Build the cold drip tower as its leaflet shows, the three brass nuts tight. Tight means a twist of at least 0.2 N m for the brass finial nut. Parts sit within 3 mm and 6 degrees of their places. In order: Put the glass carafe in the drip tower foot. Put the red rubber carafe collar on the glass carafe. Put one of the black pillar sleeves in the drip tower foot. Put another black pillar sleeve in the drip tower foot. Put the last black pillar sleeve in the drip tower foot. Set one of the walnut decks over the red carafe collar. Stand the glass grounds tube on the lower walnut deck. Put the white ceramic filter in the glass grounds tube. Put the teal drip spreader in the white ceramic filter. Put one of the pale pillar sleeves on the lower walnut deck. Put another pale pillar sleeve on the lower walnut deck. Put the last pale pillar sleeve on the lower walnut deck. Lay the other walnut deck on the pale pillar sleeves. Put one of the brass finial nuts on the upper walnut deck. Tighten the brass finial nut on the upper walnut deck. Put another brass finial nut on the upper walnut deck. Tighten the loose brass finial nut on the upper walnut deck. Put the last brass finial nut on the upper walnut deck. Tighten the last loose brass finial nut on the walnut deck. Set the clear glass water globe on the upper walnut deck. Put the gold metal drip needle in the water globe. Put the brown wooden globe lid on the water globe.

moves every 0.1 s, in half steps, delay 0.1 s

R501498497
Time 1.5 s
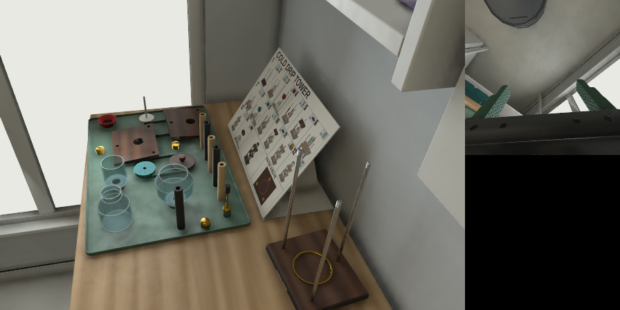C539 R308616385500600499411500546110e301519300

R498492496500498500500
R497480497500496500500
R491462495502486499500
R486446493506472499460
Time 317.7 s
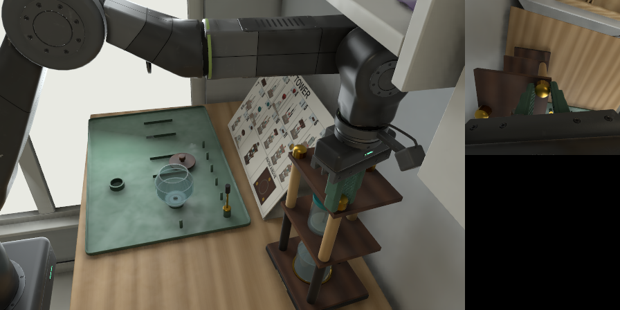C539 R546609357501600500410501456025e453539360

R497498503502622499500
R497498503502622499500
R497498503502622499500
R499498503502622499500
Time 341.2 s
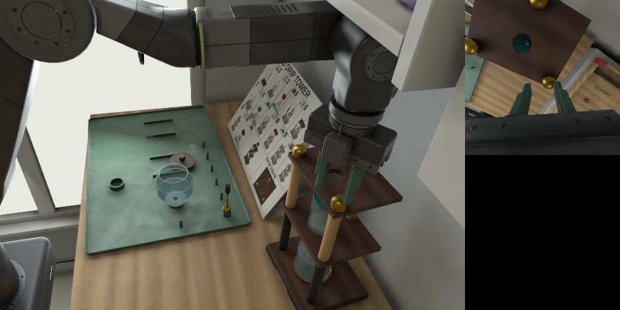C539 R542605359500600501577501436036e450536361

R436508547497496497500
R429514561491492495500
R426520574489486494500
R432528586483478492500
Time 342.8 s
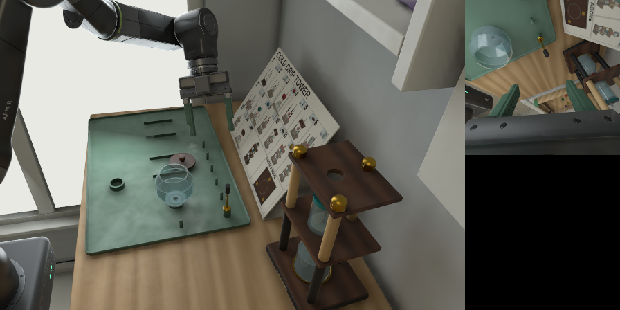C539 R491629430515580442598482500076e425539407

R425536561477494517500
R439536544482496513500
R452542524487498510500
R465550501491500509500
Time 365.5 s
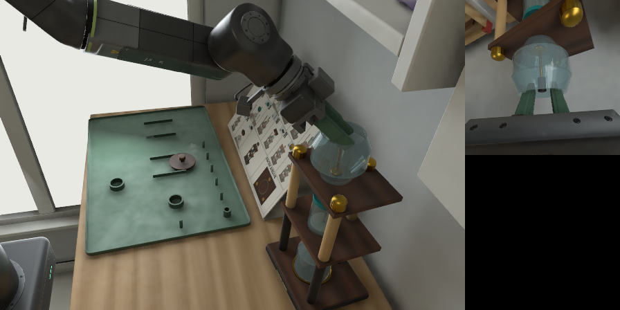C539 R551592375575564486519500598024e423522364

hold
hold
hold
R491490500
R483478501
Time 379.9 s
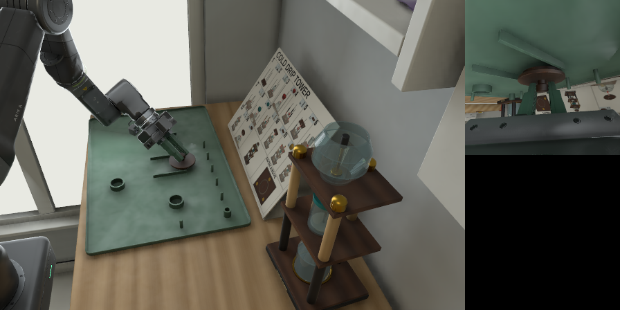C539 R472676464569565467542500591019e410562437

R499496498
R499494498
hold
hold
hold
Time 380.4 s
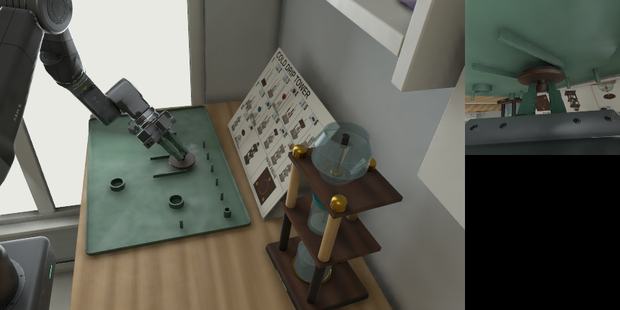C539 R472675464569565467542500591019e410562437

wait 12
R501494497
hold
R499496498
hold
hold
hold
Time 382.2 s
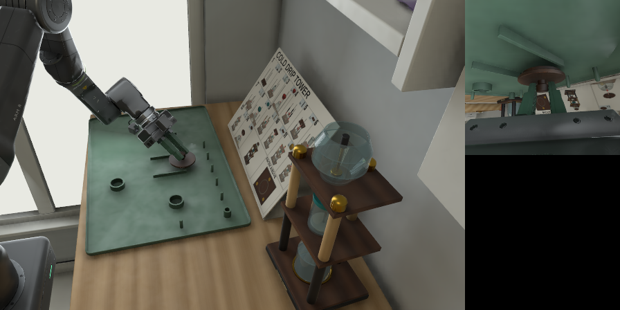C539 R472675464569565467542500591019e410562437

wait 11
R499496498
R499494498
R499492498
R501492497
R501492497
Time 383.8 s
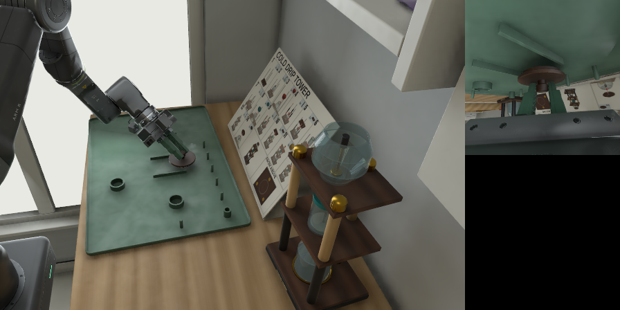C539 R472674464569565468542500591019e410561436

R499490498
R499488498
R498488496
R498490496
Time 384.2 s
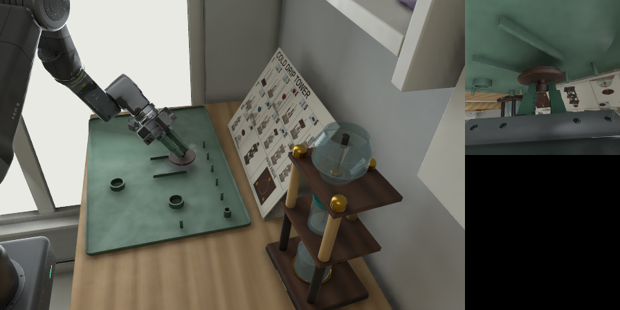C539 R472671464569565468542500591019e409560435

hold
hold
hold
R499486498
R499468498
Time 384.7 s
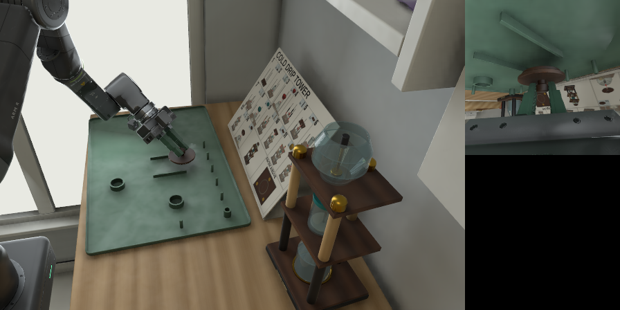C539 R472671464569565467542500591019e409559435

R501442493
R506420489
R518404476
R531396462498498501500
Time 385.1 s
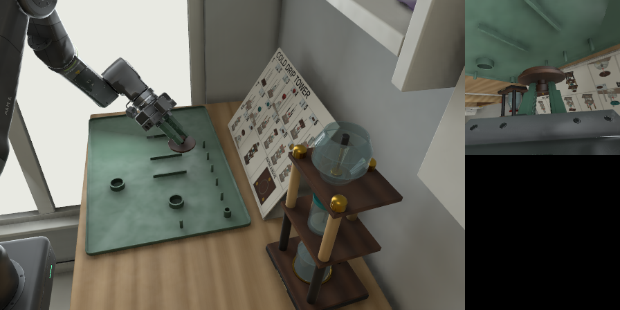C539 R473657463569565468542500591019e408552429

R542398452498496501500
R548402447499494503500
R551408443499492503500
R552410441499490503500
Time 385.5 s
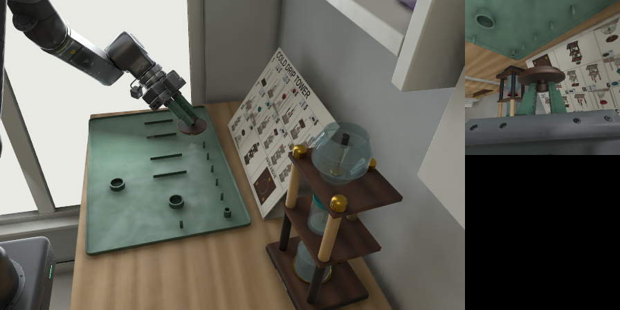C539 R483636452569566470539502592019e409538413

R555414437499488503500
R558414436499488503500
R559414433498488501500
R561416432498488501500
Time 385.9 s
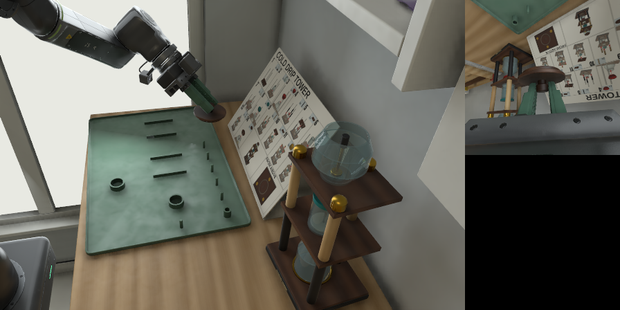C539 R497615437570568476529503596019e410525391

R563418431500488500500
R565418430502488499500
R564422429501488497500
R563424427501488497500
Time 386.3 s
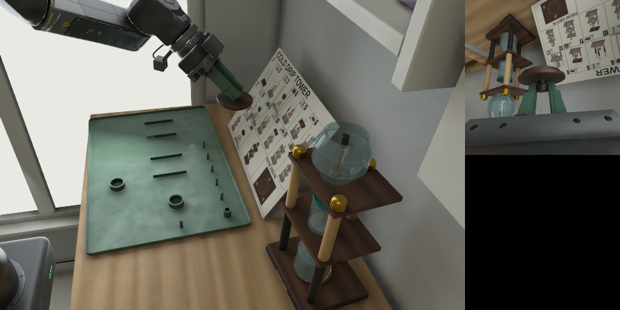C539 R511598422572568483520503598019e408520376

R565428426501488497500
R568432422501490497500
R569440420502490495500
R571444419502490495500
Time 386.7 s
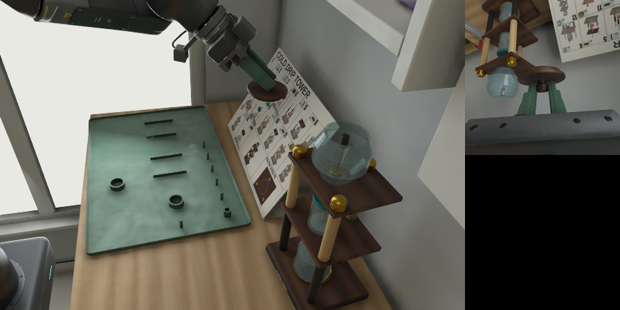C539 R524585408574567489513502599019e407519369

R571456415502492495500
R572470412500494496500
R570486413501496497500
R563500418501498497500
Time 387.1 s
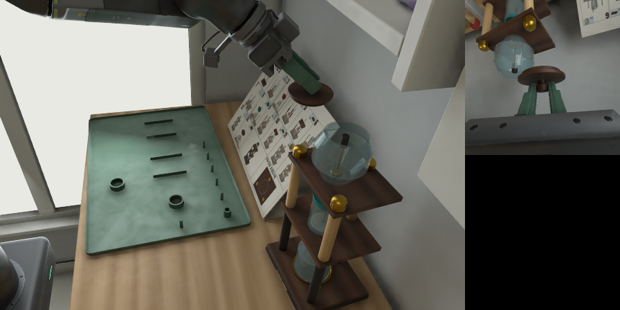C539 R540577390576565495507500600019e410518364

R549512434
R535518451
R519518469
R509516482
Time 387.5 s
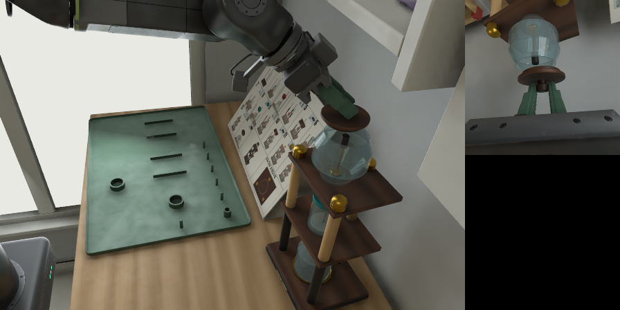C539 R550580377577564496506500600019e417520362

R501508493
hold
hold
R497498499
hold
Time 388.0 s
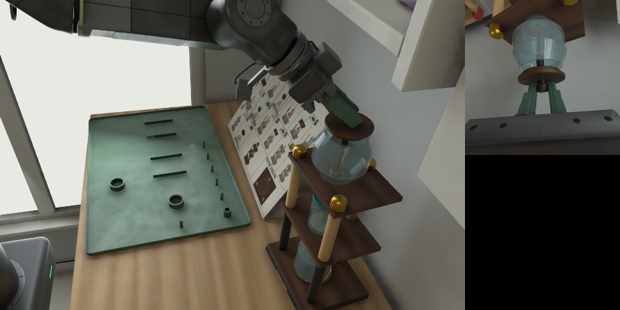C539 R551581375577564495506500600019e419521362

hold
hold
R496498502
hold
R496498500
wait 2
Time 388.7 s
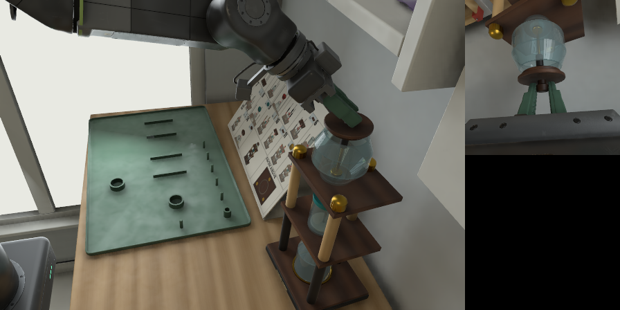C539 R551581376577564495506500600019e418520362

R499500498
R499504498
R499508498
R497508499
R498506501
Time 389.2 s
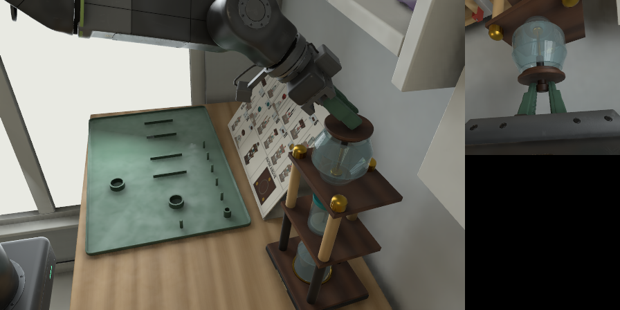C539 R551582375577564495506500600019e419521362

R498506501
R498508501
R497508499
R498506501
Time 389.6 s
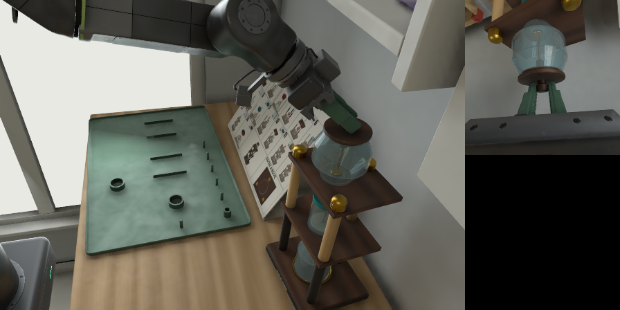C539 R551584376577564495506500600019e420521362

hold
hold
R498500501500500500515
R498500501500500500512
hold
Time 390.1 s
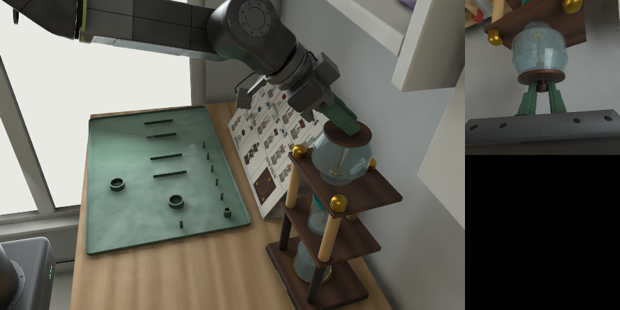C539 R551585376577564495506500600019e420521362

hold
R497498499
hold
hold
hold
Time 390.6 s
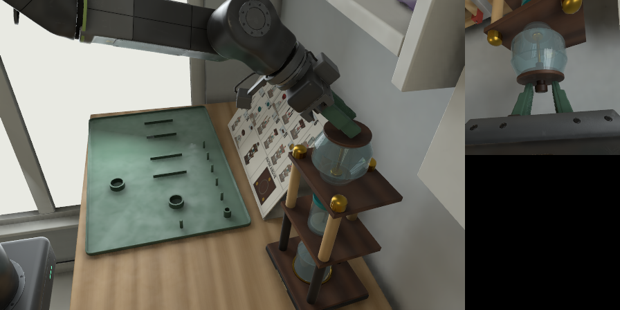C539 R551585376577564495506500600031e420521363

R487490500
R471480500501500502500
R444470504502500508500
R422468507502502519540
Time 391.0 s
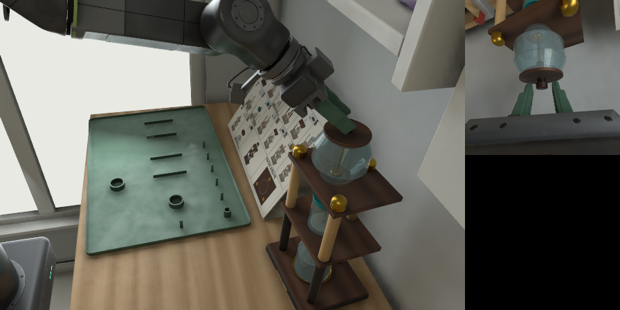C539 R545582376575566496506500600031e414519361

R402474512503506531540
R392488519507508543540
R387506522507510549540
R391518522505512548540
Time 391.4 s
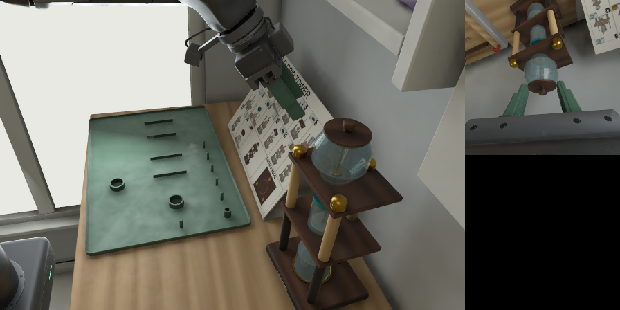C539 R523579380554584495512498599069e403517359

R405522519502512539540
R424520517502508528523
R446516512501504517500
R468510506
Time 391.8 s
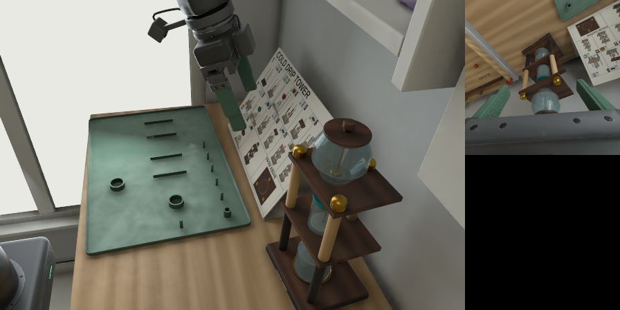C539 R507584383534594494518500598110e399516358

R484504503
hold
hold
hold
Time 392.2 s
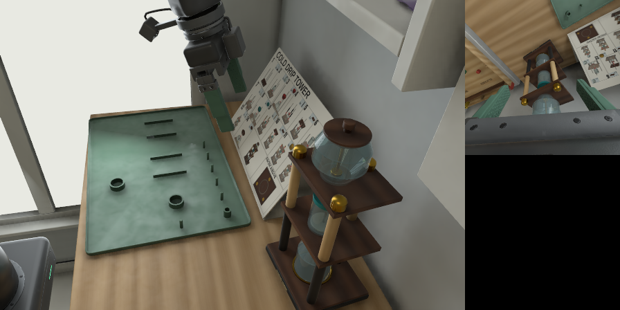C539 R505584384534594494518500598110e398516358

hold
hold
hold
hold
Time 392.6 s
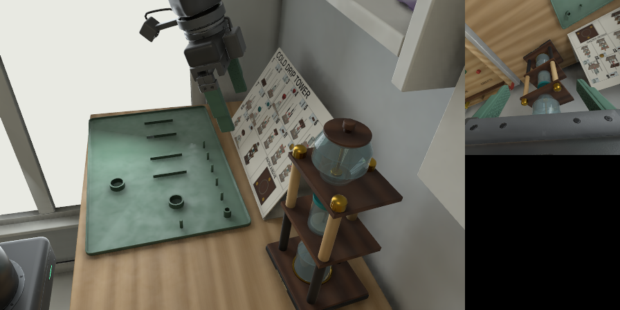C539 R505584384533594494518500598110e399516358

hold
hold
hold
hold
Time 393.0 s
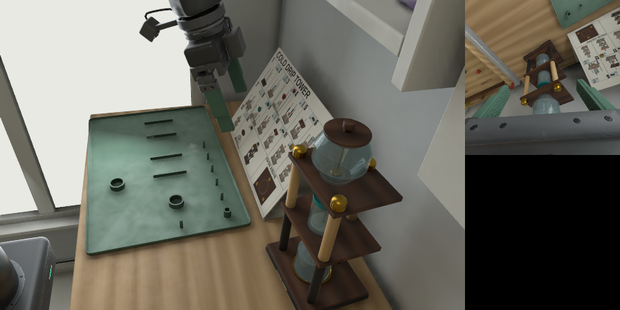C539 R505584384533594494518500598110e399516358

done
